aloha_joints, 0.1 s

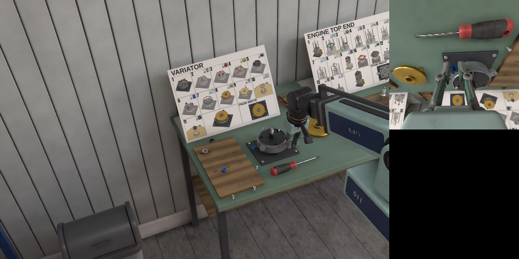R joints 87 73 24 24 -1 -61 4, 73 -530 58, 0 -20 -98, 100 -2 0, 17. Torso joints 673. Base. Camera 714 546 1120, -20 -76 -62, -94 33 -11
[1.521, 1.271, 0.024, 0.024, -0.016, -1.072, 0.071, 0.18, 0.673, 0.000, 0.000, 0.000]

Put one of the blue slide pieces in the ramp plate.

[1.482, 1.323, 0.025, 0.025, -0.025, -1.124, 0.112, 0.10, 0.673, 0.000, 0.000, 0.000]
